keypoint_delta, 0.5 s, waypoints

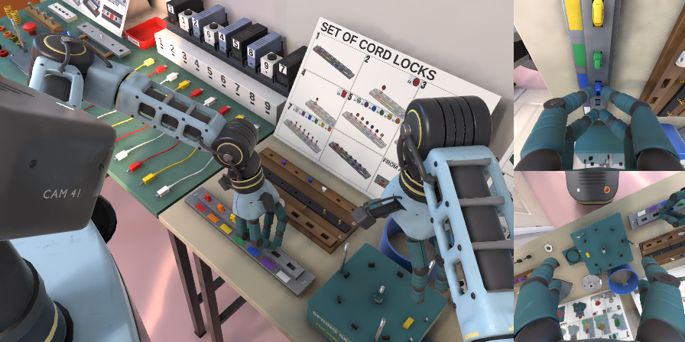R 187 542 355, 0 100 0, -40 0 92, 112, tips 19 -66 131, 19 66 131, -19 66 131, -19 -66 131. L 8 745 514, 24 94 -24, 70 0 71, 4, tips 18 9 131, 19 -11 131, -19 -6 130, -19 6 130. Base. Camera 791, -1 73 68, 100 2 0

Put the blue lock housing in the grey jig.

R500500500 L499504500497500496504500503t500490496i500516493m500512493r500488493 B500500500
